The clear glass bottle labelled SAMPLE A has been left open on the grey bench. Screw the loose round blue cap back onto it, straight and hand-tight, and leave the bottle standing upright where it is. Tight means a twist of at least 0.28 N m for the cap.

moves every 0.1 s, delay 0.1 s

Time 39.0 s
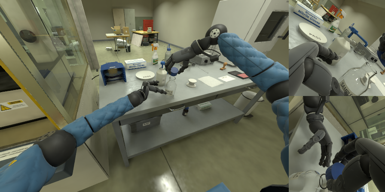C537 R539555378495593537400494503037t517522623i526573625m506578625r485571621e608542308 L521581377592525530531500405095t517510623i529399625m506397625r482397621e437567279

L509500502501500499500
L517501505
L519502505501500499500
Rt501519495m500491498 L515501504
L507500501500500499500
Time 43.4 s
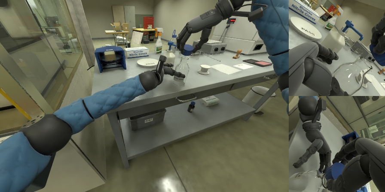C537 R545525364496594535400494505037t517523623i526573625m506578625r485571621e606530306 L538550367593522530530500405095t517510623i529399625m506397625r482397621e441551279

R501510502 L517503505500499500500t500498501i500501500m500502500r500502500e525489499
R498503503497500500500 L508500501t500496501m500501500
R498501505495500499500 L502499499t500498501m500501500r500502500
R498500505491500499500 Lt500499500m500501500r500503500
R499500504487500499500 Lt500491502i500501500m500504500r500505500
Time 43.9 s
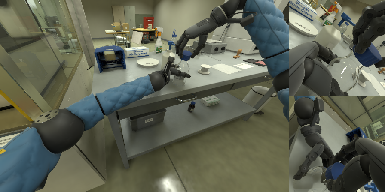C537 R546530366497597525400495506037t518523623i526573625m506578625r485571621e604532307 L544551369593523530531500405089t517507624i528404626m506398625r483399621e450546279

R499500503486500498500 Lt500501500i500496498m500502500r500502500
R498501502487500498500t502524493i499487497m500489497 Lt500500499i500497498m500505500r500505500
R498501501490500499500t502526492i499485497m500488497 Lt500501499i501491498m500505500
R499502500493500499500t502525493i499486497m500489497 Lt500498499
R499500499496500499500t501519495i499490498m500490497 Lt500497500m500503500
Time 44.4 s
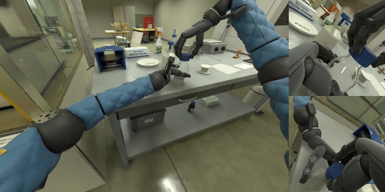C537 R546531367499600502400499507036t517523623i526573625m506578625r485571621e595528312 L544551369593523530531500405084t517504624i528402626m506404625r483406621e451546279

R499499499 Li500498499m500501500r500501500
Rt502518496 Lt500490501i500505501m500503500
Rm500491498 Lt500499500i500500499m500502500r500502500
Lt500498500i500502499m500503500r500503500
Lt500500499i500503498
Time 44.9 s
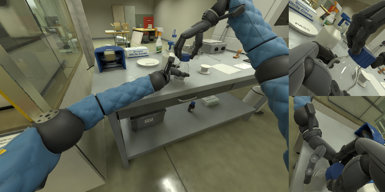C537 R546531367500600499400500507037t517522623i526573625m506578624r485571621e593527313 L544551369593523530531500405074t517498624i528405627m506408625r483408621e450546279

hold
Lt500495500i501495499m500502500
Lt500483500i500501501m500505500
Lt500498500i500501499m500502500r500503500
Lt500503500i500506498
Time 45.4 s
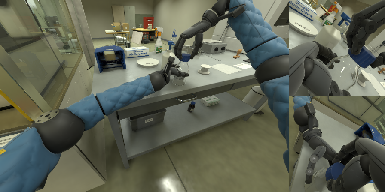C537 R546531367500600500400500507037t517522623i526573625m506578624r485571621e593527313 L544551369593523530531500405066t517492624i528407627m506410625r483409621e450546279

Li500504498m500501500r500501500
Lt500489500i500497501m500503500r500502500
Lt501477498i500502502m500506499r500503500
Lt502467495i499510502m500510499r500505500
Lt502469495i499512501m500511499r500506500
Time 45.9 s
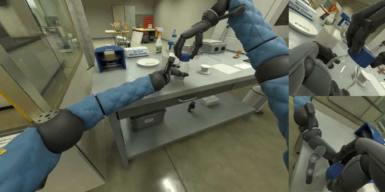C537 R546531367500600500400500507037t517522623i526573625m506578624r485571621e593527313 L544551369593523530531500405064t517490624i527410626m506410625r484411621e450546279

Lt502468494i499512500m500514499
Lm500514498r500507500
hold
Lm500513498
hold
R499502498
R499505498500502500500
R499503498500511500500
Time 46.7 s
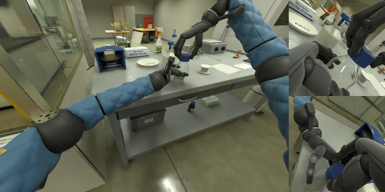C537 R545532367500600500400500507037t517522623i526573625m506578624r485571621e593528313 L544551369593523530531500405062t517490624i527412626m506411625r484411621e450546279

R499500498500522500500t503522494i499489497m500490497
R497500498500535500500t503525493i499487497m500489497
R497501498499545500500t504528492i499486497m500488497e523504486
R497500499499550500500t504529491i499485497m500487497
R497500500500551500500
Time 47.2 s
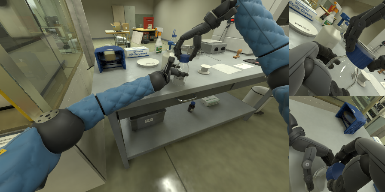C537 R544533367500600500416500554036t516523623i526573624m506578624r485571621e603531308 L544551369593523530531500405062t517490624i527412626m506411625r484411621e450546279

R496501501500550500500t505528491i499484496r500495499
R497501501500550500500t505527491
R498500501500550500500e483488509
R498500501499550499500t504526492i499485497r500499500
R499501501499551499500e473477510
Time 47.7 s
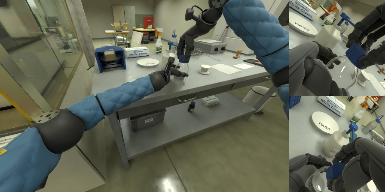C537 R543533369499600500495500600036t517524623i526573624m506579624r485569621e601527309 L544551369593523530531500405062t517490624i527412626m506411625r484411621e451546279

R499501501499550499500t503523493i499487497m500490497e472466505 Le502499500
R500501501499545499500t502518495i499490498m500491498r500500499e472462500 Lt503467494
R500501501499540499500t502514497i500491499m500492499e471460496
R501501500500536500500t501508498i500495499m500495499r500500501e470463495
R501501499500532500500t500502500i500499500m500499500r500500501e470470495
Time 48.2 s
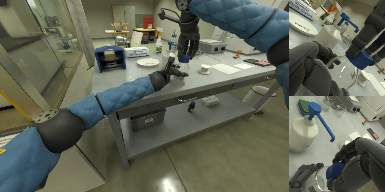C537 R543533370500600499573501569037t518523623i526574625m506579624r485570620e586509310 L544551369593523530531500405062t517490624i527412626m506411625r484411621e451546279

R501500499500524500500t500499500i500501500m500501500r500501500e474481498
R501500498500513500500t500499500i500501500m500502500r500502500
Rt500499500i500502500m500502500r500503500
R500499498t500498500i500502500m500502500r500503500
Rt500494500i500505500m500505500r499506500
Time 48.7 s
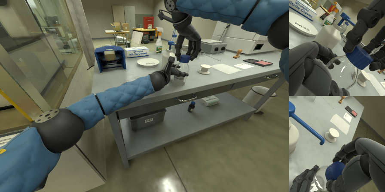C537 R544533371499600500592501539042t518520623i526577625m506581624r485572621e578499308 L544551369593523530531500405062t517490624i527412626m506411625r484411621e451546279

Rt500491500m500503500r499508500
Rt499493500i500502500m500501500
Rt499497500m500498500
R499498498500494499500t500497500i500502500m500499500r500504500e501496497
R499498497500479500500t500498500m500499500e514492491
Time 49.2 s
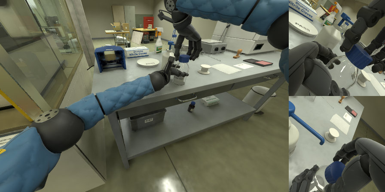C537 R544533371499600500592501539054t517512623i527581625m506584624r484580621e578499308 L544551369593523530531500405062t517490624i527412626m506411625r484412621e451546279

R500497496500464500500
R500498495500453500500
R499499495500448501500
R500499496500446501500
R501499496501446500500
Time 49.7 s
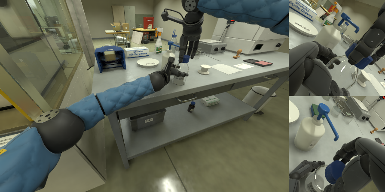C537 R543534369500600499545501589056t517510623i527583625m506583624r484583621e595502302 L544551369593523530531500405062t517490624i527412626m506411625r484412621e451546279

R501498497501448501500e528523491
R501498497500450501500
R501498498500453501500
R501499498500454501500
R502498498500454500500e493516513
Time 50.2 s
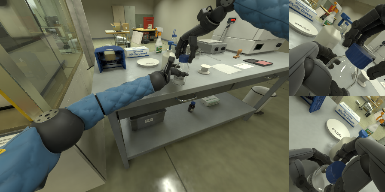C537 R544533368500600500452500587056t517510623i527583625m506583624r484583621e609513298 L544551369593523530531500405062t517490624i527412626m506411625r484412621e450546279

R502498499500453500500e484519520
R501499499500454500500t500502500i500499500r500497500e475516525
R501500498500458500500t500507500i500497500m500499500
R500499498500468500500t500505500i500496500m500496500r500496500
R499498498501485500500i500496500m500495500r500496500
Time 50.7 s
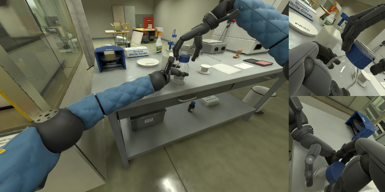C537 R545533368500600499402500520053t517513624i527581625m506583624r484581621e601521307 L544551369593523530531500405062t517490624i527412626m506411625r484412621e450546279

R499498498501496500500i500499500m500500501
Rt500508499i500496500m500499500
Rt501516498i499492499m500497499r500497500
Rt502525494i499486497m500492498
Ri499488498m500492499r500496500
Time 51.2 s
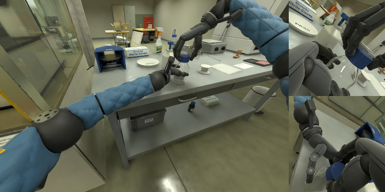C537 R545533368499600500400499506040t517521623i526575625m506580624r485577621e598520309 L544551369593523530531500405062t517490624i527412626m506411625r484412621e450546279

Rt501513498i499491499m500493499r500495500
R499499499500505500500t501517496i499489498m500491498
R499499499500516500500t502520495i499487497m500491498
R499499498500528499500t503527492i499485497m500490498
R498499498500540499500t504528491i499484496m500489498
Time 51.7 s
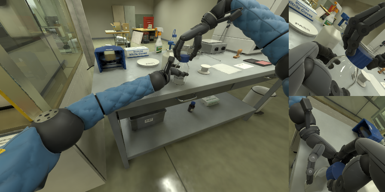C537 R545533368499600500402500517037t516523623i526574624m506579624r485571621e600521307 L544551369593523530531500405062t518490624i527411626m506411625r484412621e450546279

R498499499500547500500t504530490i499482496m500487497r500498500e520498484
R498499499500548501500
R498499499500548501500 Lt501468494i500511500
R498499500499549500500
R499499501499549500500t504528491i499483496r500497499e487485505
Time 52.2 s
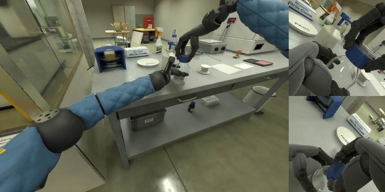C537 R544534368500600500447500585036t516524623i526574624m506579624r485570621e609520301 L545551369593523530531500405062t517490624i527411626m506411625r484411621e451546279

R499499501500550500500
R500499500500550500500t504527492m500488498
R499499500500550500500
R499500500499550499500t502522494i499487497m500491498r500499500e461479513
R499500500499549499500t502517496i499489498m500492499r500501500e458469506
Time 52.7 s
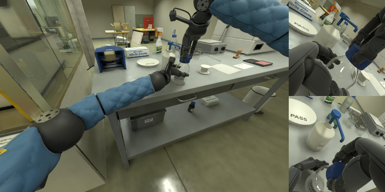C537 R544534370499600500547500588037t517523623i526574624m506578625r486568621e593509307 L545551369593523530531501405062t517490624i527412626m506411625r484411621e451546279

R501499499499546500500t501510498i500494499m500495499r500501500e458469502
R502499498500537500500t500502500i500499500m500499500r500499500e463475500
R501499498500525500500t499500500i500501500m500501500r500501500e472484500
R500499498499512500500t499500500i500501500
Rm500501500
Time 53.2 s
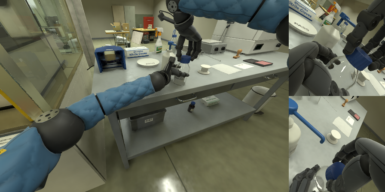C537 R545534370500600500591500541040t518521624i526575625m506579625r485569621e579497306 L545551368593523530531501405062t516490624i527412626m506411625r484411621e451546279

hold
Rt500502499
Rt500499499i500503500m500502500r500503500
Rm500501500
Rt499495500i501506500m500503500r499507500
Rt499493500i500503500m500501500r499508500
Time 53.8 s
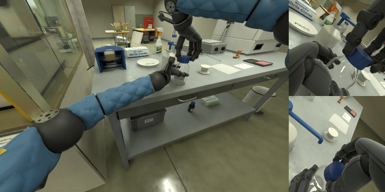C537 R545534370500600499592500539045t518518623i526578625m506581625r485573621e578497306 L545551369593523530531500405062t517490624i527412626m506411625r484411621e451546279

Rm500499500
Rt500497500r500504500
R499498498500494500500t500497501i500502500m500501500r500504500
R498498498501479500500
R499498497501464501500t500499500m500502500
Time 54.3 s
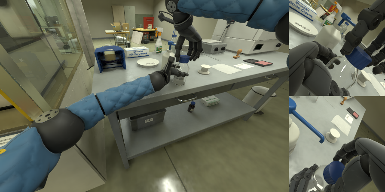C537 R544534370500600499589500546055t517511624i527582625m506582625r484582621e579497306 L544551369593523530531500405062t517490624i527412626m506411625r484412621e451546279

R500499497500454501500e540509488
R499499497500448500500
R499498496500446500500 Lt502467493i500510500
R499498496500446500500e535523489
R500498497500448501500e528521490 Li500510500m500513499
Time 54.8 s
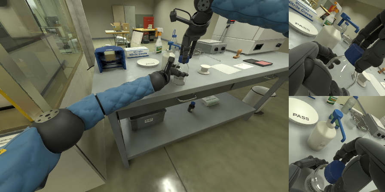C537 R544534369500600499516501599056t517510623i527583625m506583625r484583621e600504300 L544551369593523530531500405062t517490624i527412626m506411625r484411621e451546279

R500498497500450501500 Lt501468493i500511500
R501498498501452501500 Li500511500r500507500
R501499498501454501500 Li500511500r500507500
R501498498500454501500e493522516 Li500511501r500507500
R501498498500453500500e483524524 Li500511501r500507500
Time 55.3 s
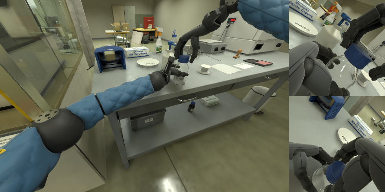C537 R544534368500600500431500572056t517510623i527583625m506583625r484583621e610514298 L544551369593523530531500405062t517489624i527411626m506411625r484411621e450546279

R502501499500455500500t500503500i500499500m500499500r500498500 Li500511500r500507500
R501500499500458500500t500507500i500497500m500498500 Li500512500r500507500
R500498498501468500500t500505500i500496500m500495500r500496500 Li500511500r500507500
R499498498501484500500t500507500i500496500m500497500r500496500 Lt501468494i500511500r500507500
Rt500501500i500499500r500499500 Li500511500r500507500
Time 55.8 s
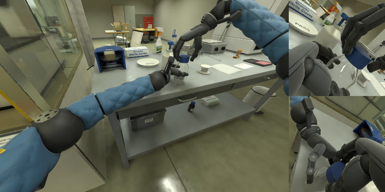C537 R545534368499600500400499508048t517516623i527580625m506580625r484580621e599520308 L544551369593523530531500405062t517490624i527411626m506411625r484411621e451546279

Rt500504500i500497500m500498500r500495500 Li500511500r500507500
Rt501511498i499493499m500495499r501494500 Li500511500r500507500
Rt501519496i499488498m500493498 Li500511500r500507500
Rm500493498 Li500511500r500507500
Rt501510499i500494500m500493499r500498500 Li500511500r500507500
R500498498500505500500t501516497i499491499m500491499r500498500 Li500511500r500507500
